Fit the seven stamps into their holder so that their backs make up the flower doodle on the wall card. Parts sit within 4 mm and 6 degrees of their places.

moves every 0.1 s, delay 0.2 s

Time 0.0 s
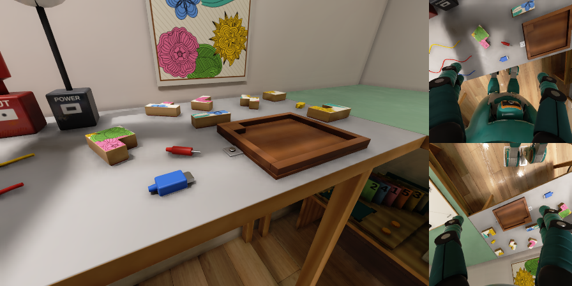C526 R548464284500600500400500494126t500425646i512574647m488574647e609402241 L484470295500600500600500506126t500575645i512426647m488426647e413435295

hold
B499499504
B497497515
B493494530
B490492545
B488489557
B486487565
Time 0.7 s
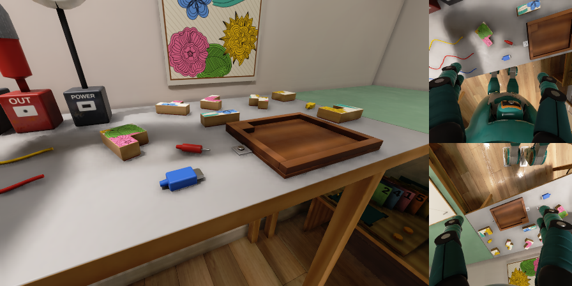C526 R546463289500600500400500492126t500425646i512574647m488574647e608401246 L481469299500600500600500508126t500575645i512426647m488426647e412433298

B485487569
B485487571
B486486570
B487487566
B488489556
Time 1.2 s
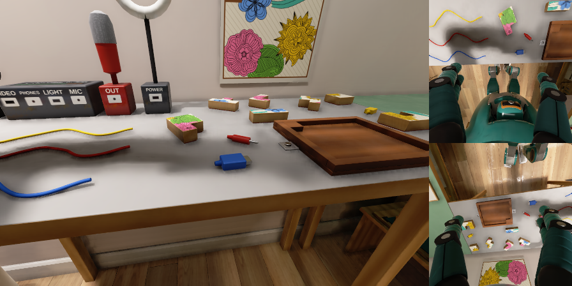C527 R548465285500600500400500491126t500425646i512574647m488574647e611403241 L484471294500600500600500509126t500575645i512426647m488426647e414436295

B490492545
B493494532
B497497517
hold
hold
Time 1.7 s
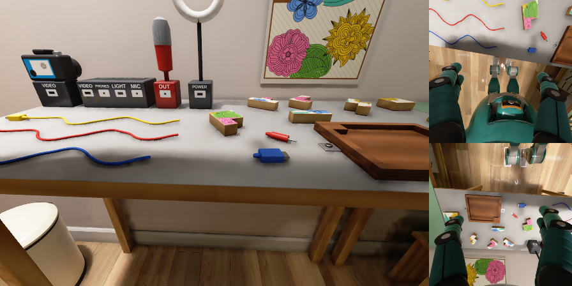C527 R548466283500600500400500493126t500425646i512574647m488574647e609404239 L484471293500600500600500507126t500575645i512426647m488426647e413436293

hold
hold
hold
hold
hold
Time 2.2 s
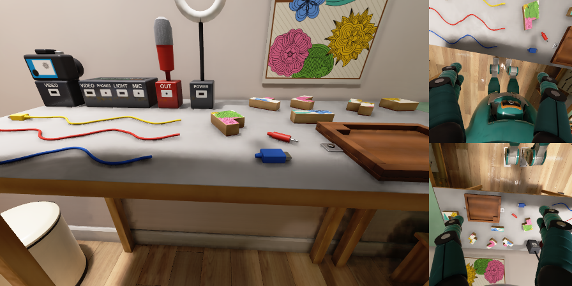C527 R549466283500600500400500494126t500425646i512574647m488574647e609404239 L484472293500600500600500506126t500575645i512426647m488426647e413436293

hold
R503499502
R507498504501501501500
R511497507502501502500e510507495
R515496510503501503500
R519495512504502503500e517513494
R524496513504502504500e519516493
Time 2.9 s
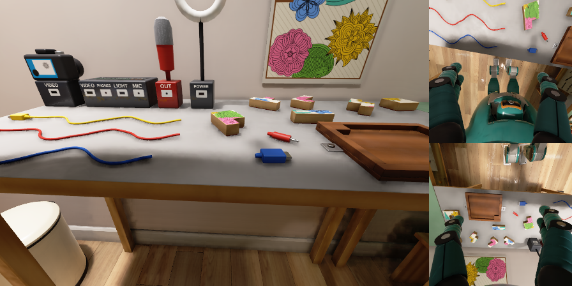C527 R551465284498600502400498495126t500425646i512574647m488574647e612406238 L484472294500600500600500506126t500575645i512426647m488426647e413436293

R526498514503502504500
R527501516503501505500e522524499
R527504517503500505500e521526500
R526508517502499504500
R523512517501497504500e519531509
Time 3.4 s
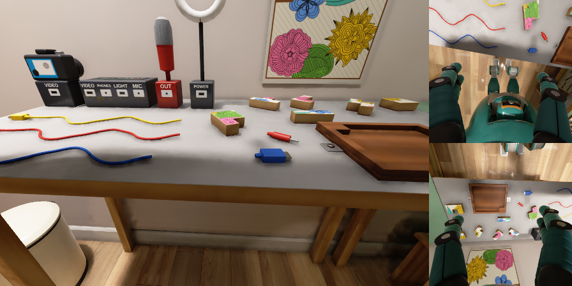C527 R564463292490599508401490498126t500425646i512574647m488574647e623416236 L484471294500600500600500506126t500575645i512426647m488426647e413436293

R520516519500496503500e516531513
R515519519500495502500e512531518
R509521519499493501500
R504522519499491500500e505528528
R499523520499490499500e501524529
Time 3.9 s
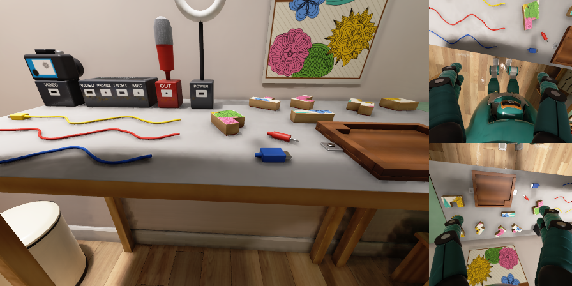C527 R575470302481598509402482491126t500425646i512574647m488574647e633433242 L484471294500600500600500506126t500575645i512426647m488426647e413436293

R493522520499489497500e496520532
R489521518499488495500e492517534
R487517516499488495500e490512531
R487515515499489494500e488508529
R487513513500490493500
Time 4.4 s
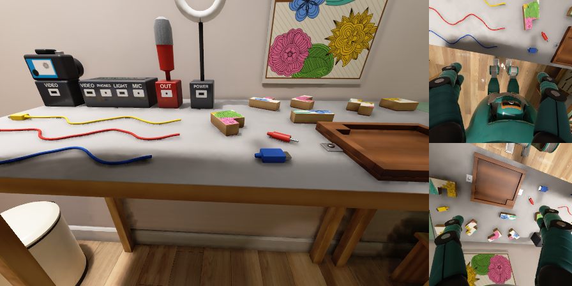C527 R574482312484599503405485473126t500425646i512574647m488574647e632446259 L484472294500600500600500506126t500575645i512426647m488426647e413436293

R487510512500490493500e487502524
R489507510500491494500
R491505508501493495500e490497514
R493504505501495496500
R496502504501497497500
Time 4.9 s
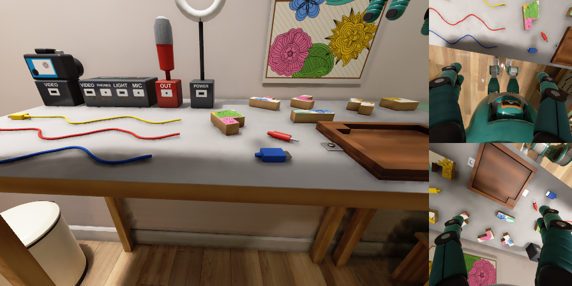C527 R567488319495600499411495455126t500425646i512574647m488574647e625449273 L484471294500600500600500506126t500575645i512426647m488426647e413436293

R498501502
hold
hold
R500507515500498500500t500501500i500499500m500499500
R500514530500496500500t500508503i500494502m500494502
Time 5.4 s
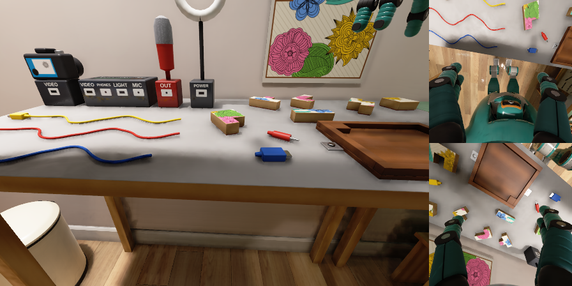C527 R565489322500600500414500450126t500425646i512574647m488574647e622448277 L484470294500600500600500507126t500575645i512426647m488426647e413435293

R499517537500496500500t500503500i500497500m500497500
R499516538500496500500t500504500i500496500m500496500
R498515537500496500500t500501498i500498499m500498499e483507519
R498516537501495500500t500502499i500497499m500497499
R499516536501495500500t500503499i500497499m500497499
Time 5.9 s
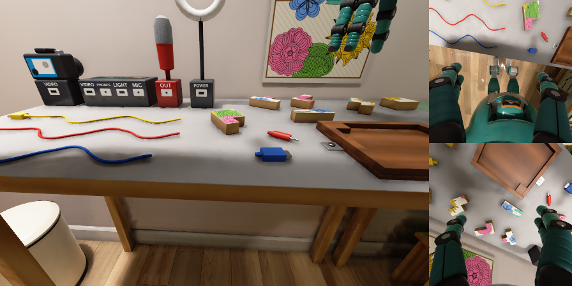C527 R565495336500600499417499445123t500430647i512569647m488569647e617452285 L484470294500600500600500507126t500575645i512426647m488426647e413435293

R499517535501496500500t500504500i500496500m500496500
R499516535501496500500t500504500i500495500m500495500
R499515536501496500500t500507500i500495500m500495500
R499516538501496500500t500503500i500495500m500495500
R499515536501496500500t500502500i500495500m500495500
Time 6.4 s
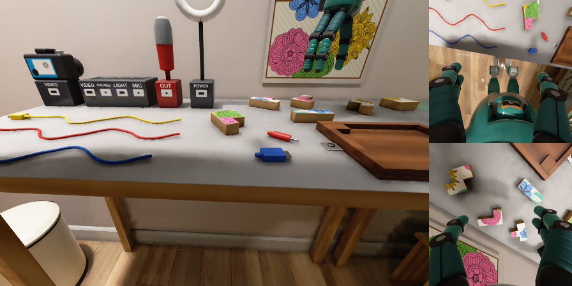C527 R564504356499600499422499438112t500435646i512564647m488564647e606457295 L484471294500600500600500507126t500575645i512426647m488426647e413435293

R499509522t500501500
R500502508t500502500
R501499501501500499500t500503500
Rt500508501i500492501m500492501
R499502500t500502500i500499500m500499500
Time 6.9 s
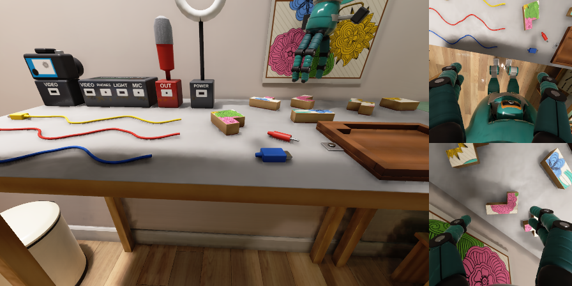C527 R564510370499600499425499434101t500439646i512558647m488558647e595460302 L484471294500600500600500507126t500575645i512426647m488426647e413435293

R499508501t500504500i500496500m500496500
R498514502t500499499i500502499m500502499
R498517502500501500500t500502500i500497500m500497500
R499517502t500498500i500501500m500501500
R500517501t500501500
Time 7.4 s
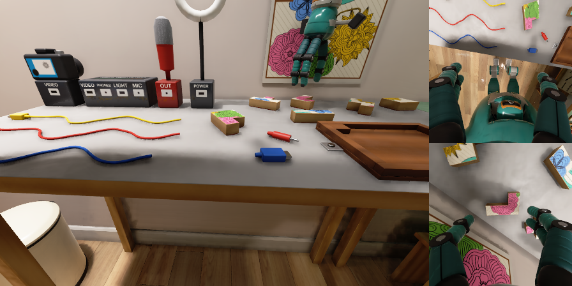C527 R564513370500600500425500434092t500445646i512553647m488553647e594462302 L484471294500600500600500507126t500575645i512426647m488426647e413435293

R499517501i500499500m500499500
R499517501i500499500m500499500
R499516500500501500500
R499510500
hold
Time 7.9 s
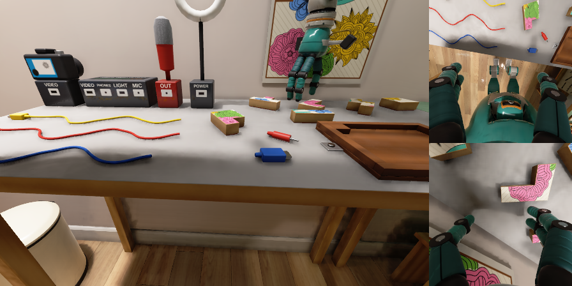C527 R563523371500600500424500435091t500445646i512553647m488553647e593466303 L483471294500600500600500507126t500575645i512426647m488426647e413435293

hold
hold
R501494500
R500489500
R500486499
R499487498
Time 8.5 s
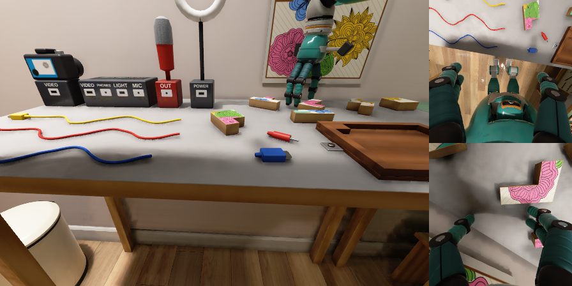C527 R563524371500600500424500435091t500445646i512553647m488553647e593467303 L484471294500600500600500507126t500575645i512426647m488426647e413435293

R499488495
R499491490
R499494488
R498498487
R499499487
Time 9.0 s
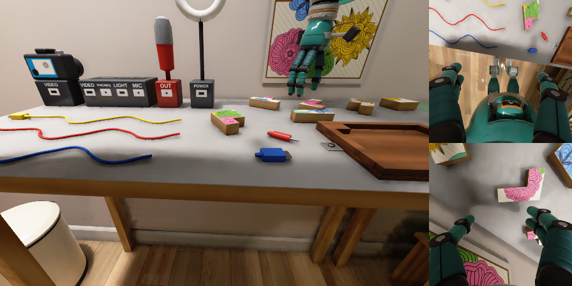C527 R562518368500600500424500435091t500445646i512553647m488553647e596464302 L484471294500600500600500507126t500575645i512426647m488426647e413435293

R499500486
R500501486
R499502487
R499505489
R499509490
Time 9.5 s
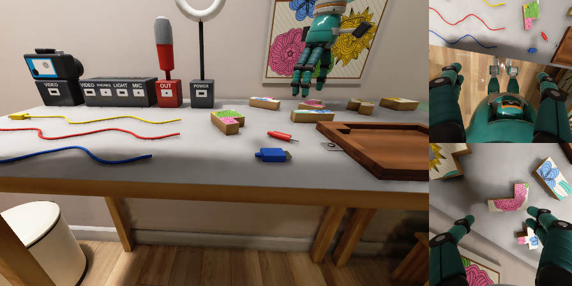C527 R562517361500600500424500435091t500445646i512553647m488553647e602464298 L484471294500600500600500507126t500575645i512426647m488426647e413435293

R500512493
R500513497
R500513499
R500513500
R500508500
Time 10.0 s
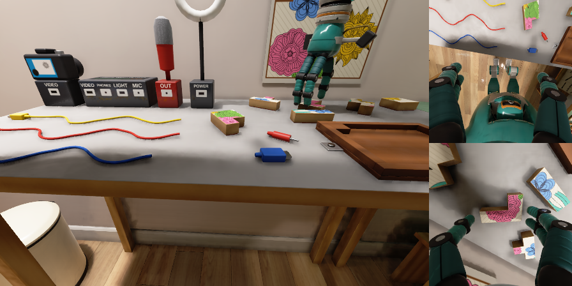C527 R562522357500600500424500435091t500445646i512553647m488553647e605466296 L484471294500600500600500507126t500575645i512426647m488426647e413435293

R500503500
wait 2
Rt500504500i500496500m500496500
hold
Rt500504500i500495500m500495500
Rt500503500i500495500m500495500
Ri500495500m500495500
Rt500502500i500495500m500495500
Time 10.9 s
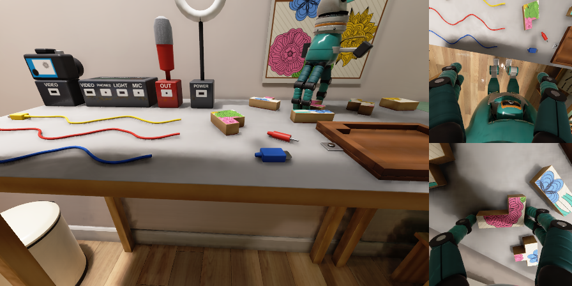C527 R562526357500600500424500435083t500449646i512549647m488549647e605467296 L484471294500600500600500507126t500575645i512426647m488426647e413435293

Rt500503500i500495500m500495500
Rt500503500i500495500m500495500
Rt500499500i500495500m500495500
Rt500503500i500498500m500498500
Rt500509500i500495500m500495500
Rt500516499i500492499m500492499
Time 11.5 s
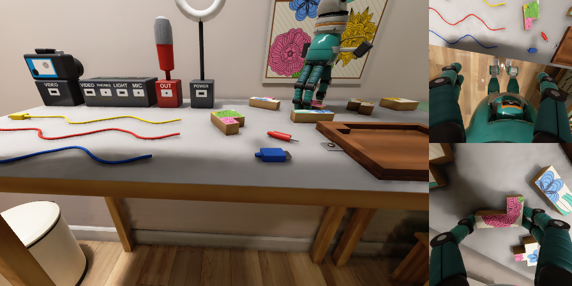C527 R562526357500600500424500435075t500450646i512542647m488542647e605467296 L484471294500600500600500507126t500575645i512426647m488426647e413435293

Ri500491499m500491499
Rt500516499i500489499m500489499
Rt500515499i500488499m500488499
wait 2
R500488501
R500476500
R500472497500497500500
R499477491500494500500
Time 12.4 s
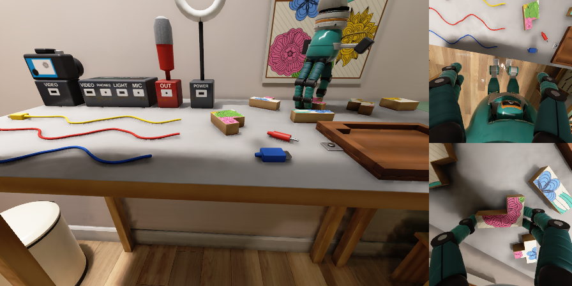C527 R562522357500600500424500435072t500453646i512542647m488542647e605467296 L484471294500600500600500507126t500575645i512426647m488426647e413435293

R499483483500491500500
R499490476500489500500
R498495473500488500500
R497497472499488500500
R497499472499488500500e513493488
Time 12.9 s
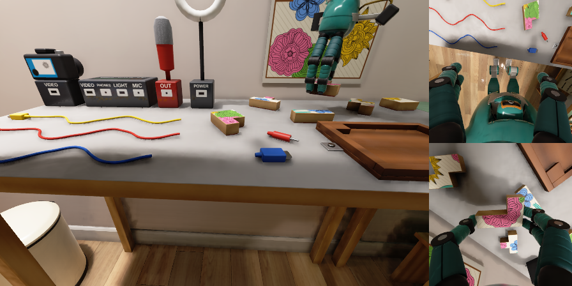C527 R561513348500600501434500425072t500453646i512542647m488542647e609461293 L484471294500600500600500507126t500575645i512426647m488426647e413435293

R497499472499488501500
R497499472499488501500
R497500472500488500500
R497499473500488500500
R497499472499488500500
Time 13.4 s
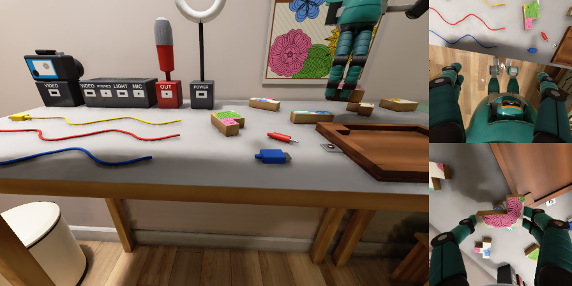C527 R560513332499600500453500412072t500453646i512542647m488542647e617460285 L484472293500600500600500506126t500575645i512426647m488426647e413436293

R497499472499488500500
R497500472500488500500
R497500473500488500500
R496501472499488500500
R496501472499488500500
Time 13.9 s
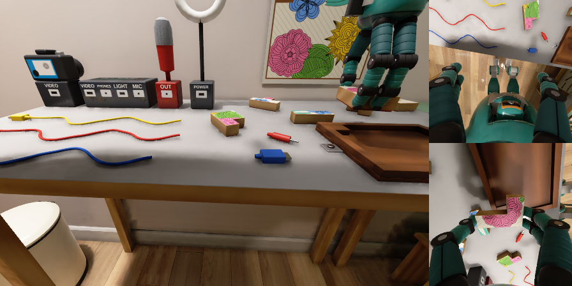C527 R558513317500600501474500403072t500453646i512542647m488542647e622458279 L484472293500600500600500506126t500575645i512426647m488426647e413436293

R497501472499489501500
R497504473500492501500
R496509476500496500500
R497517484
R498522493
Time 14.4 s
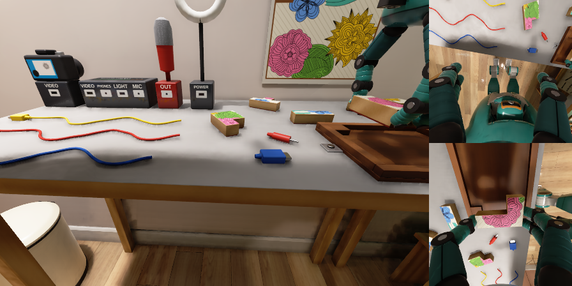C527 R556515302499600500493500400072t500453646i512542647m488542647e626456274 L484472293500600500600500506126t500575645i512426647m488426647e413436293

R499516497
R500506499
hold
hold
hold
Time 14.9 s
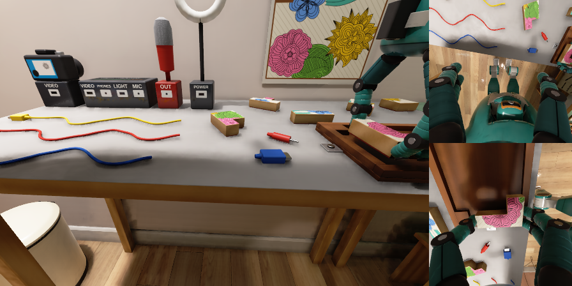C527 R555522299500600500493500400072t500453646i512542647m488542647e626459274 L484472293500600500600500506126t500575645i512426647m488426647e413436293

R500501500
R500502499500499500500
R500503499
R499503499e501498500
R499503499
R500502499
R500503499
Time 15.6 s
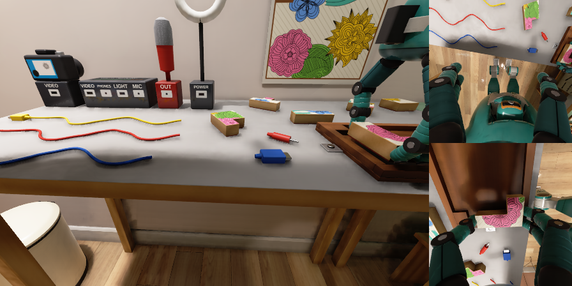C527 R555523299499600500494500400072t500453646i512542647m488542647e626459274 L484472294500600500600500506126t500575645i512426647m488426647e413436293

R500503500
R500503500
R500500500
hold
hold
hold
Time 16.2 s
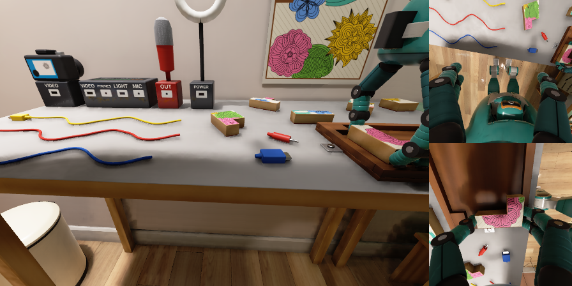C527 R555524298500600499494499400072t500453645i512542647m488542647e626459275 L484472294500600500600500506126t500575645i512426647m488426647e413436293

hold
hold
R499500499
R498500499501500501500
R498500499
R499500499
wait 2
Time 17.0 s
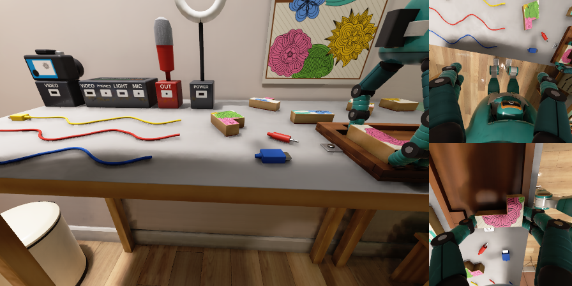C527 R555524298499600500494500400072t500453645i512542647m488542647e626459274 L484472294500600500600500506126t500575645i512426647m488426647e413436293

Rt500507500i500494500m500494500
Rt500501500i500499500m500500501
Rt500499500i500502500m500502500
Rt500498500i500503500m500503500
Rt500497500i500504500m500504500
hold
Ri500503500m500503500
Rt500501500
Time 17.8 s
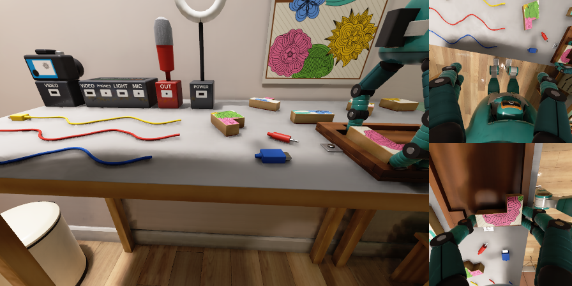C527 R554524298499600500494500400078t500450645i512544647m488544647e626459274 L484472294500600500600500506126t500575645i512426647m488426647e413436293

Ri500503500m500503500
Ri500502500
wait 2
R500485500
R500470502
R497468510500502500500
R495474519499504500500
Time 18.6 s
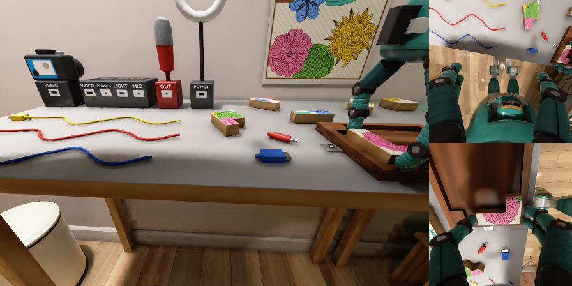C527 R554521298499600501494500400082t500450645i512548647m488549647e626458274 L484472294500600500600500506126t500575645i512426647m488426647e413436293

R493484528499506500500
R491494533500508499500t500502500
R491499534500510499500t500501500m500499500
R490500535500510500500m500501500
R491501535501510500500t500504500i500497500m500498500e482503518
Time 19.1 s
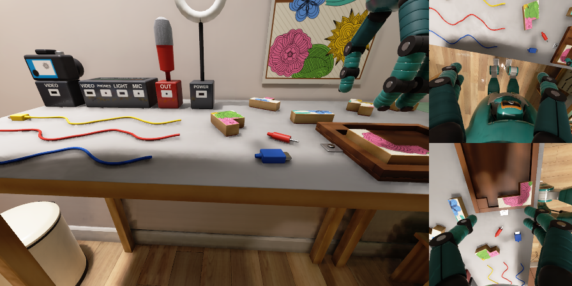C527 R552510309499600500485500401082t500450645i512548647m488549647e621457281 L484472294500600500600500506126t500575645i512426647m488426647e413436293

R492501535501510500500t500502500i500498500
R492500535500510500500t500503500i500497500
R491501534500510500500t500501500m500498500
R491501534501510500500i500498500
R492500533501509499500t500506500i500495500m500495500
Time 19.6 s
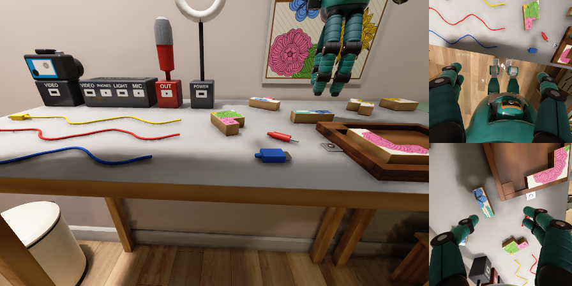C527 R547510328499600499466499406077t500453645i512546647m488547647e611460291 L484471293500600500600500506126t500575645i512426647m488426647e413436293

R492500533500509499500t500501500i500499500m500499500
R492500534501510500500t500505500i500495500m500496500
R492501534501510500500t500499500i500501500m500499500
R492501535501510500500t500499500i500499500m500500499
R491502534501509500500t500499500i500501500m500499500
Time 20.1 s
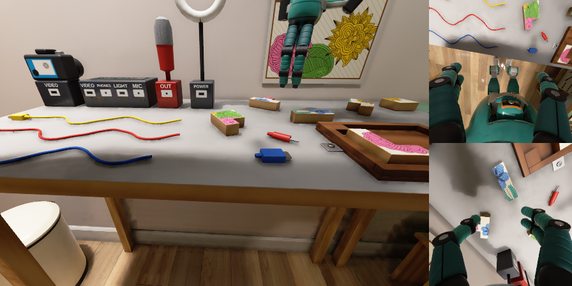C527 R543510347500600499450499414070t500456645i512543647m488544647e599462299 L484472294500600500600500506126t500575645i512426647m488426647e413436293

R492503532501508500500
R494512526501505500500
R496519518
R499515509
R500505503
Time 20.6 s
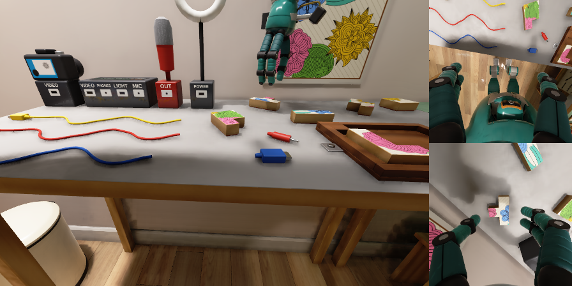C527 R539512364499600500437499422070t500456645i512543647m488543647e584463306 L484471294500600500600500506126t500575645i512426647m488426647e413436293

hold
hold
R498506500i500499500
R497512500t500504500i500497500m500497500
R497514499t500502500i500498500m500498500
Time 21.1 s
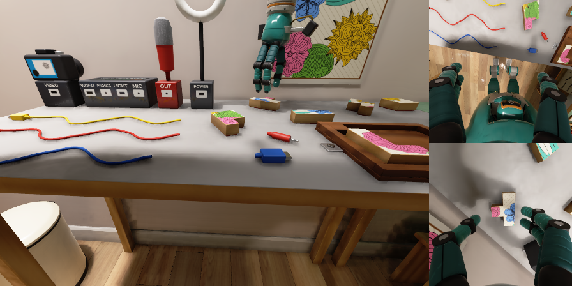C527 R538516367500600500437500422069t500456645i512543647m488542647e583464306 L484471294500600500600500506126t500575645i512426647m488426647e413436293

R498514499t500504500i500497500m500497500
R498514499t500501500i500499500m500500499
R499513500500500499500t500506500i500496500m500496500
R500508500t500499500i500499500m500499500
R500503500t500499500
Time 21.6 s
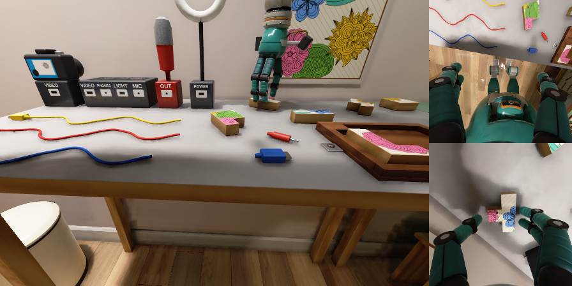C527 R537523366500600500437500422064t500459646i512540647m488540647e582468306 L484472294500600500600500506126t500575645i512426647m488426647e413436293

Ri500501500m500501500
hold
Rt500504500i500496500m500496500
Rt500505500i500495500m500495500
Rt500505500i500495500m500495500
Rt500505500i500495500m500495500
Rt500505500i500495500m500495500
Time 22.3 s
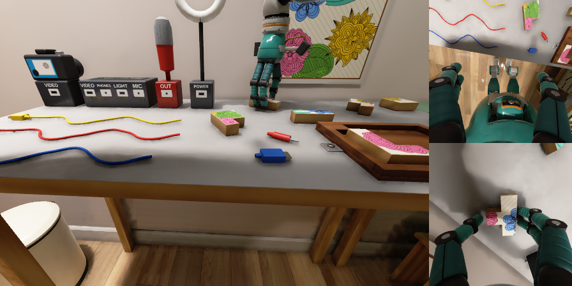C527 R537525366500600500437501422058t500462646i512537647m488537647e582469307 L484472294500600500600500506126t500575645i512426647m488426647e413436293

Rt500505500i500495500m500495500
Rt500501500i500495500m500495500
Rt500505499i500497499m500497499
Rt500510497i500493498m500493498
Rt500515496i500491497m500491497
hold
Rt500514497i500490498m500490498
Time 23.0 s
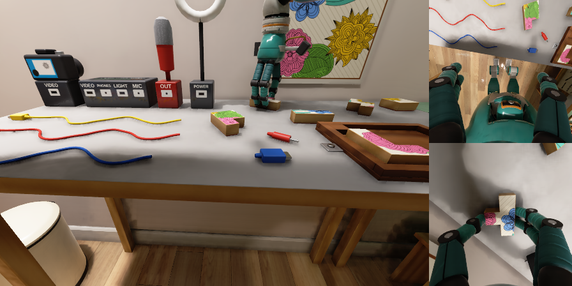C527 R537525366500600500437501422048t500467645i512531647m488531647e582469307 L484472294500600500600500506126t500575645i512426647m488426647e413436293

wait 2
R500488500
R500477500500499500500
R500477499500492500500
R500485499499486500500
R501490498499483500500
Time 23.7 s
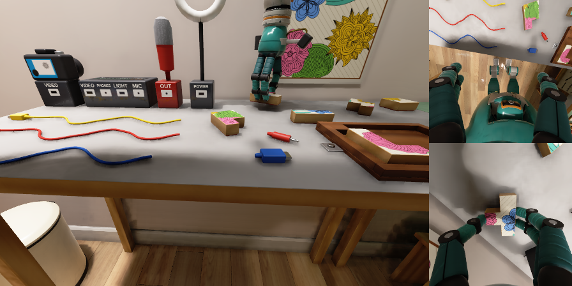C527 R537520367500600501437501422046t500468645i512531646m488531646e582466307 L484471294500600500600500506126t500575645i512426647m488426647e413436293

R501491497500482500500
R502492496500483500500
R502492495500483500500
R503494494500482500500
R504495493500482500500
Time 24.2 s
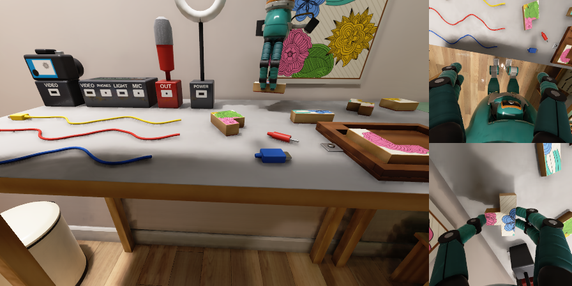C527 R538514365500600500464500407046t500468645i512531646m488531646e583463306 L484472293500600500600500506126t500575645i512426647m488426647e413436293

R505497492499483500500
R504497491499483500500
R504498491500483500500
R504499491500482500500
R504499491500482500500
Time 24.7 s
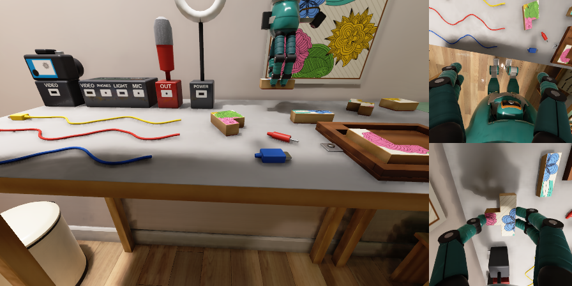C527 R539512361500600500496500400046t500468645i512531646m488531646e587462305 L484472294500600500600500506126t500575645i512426647m488426647e413436293

R504499491499483500500
R504500491499483501500
R504500492500483500500
R505500492500482500500
R504500491500482500500
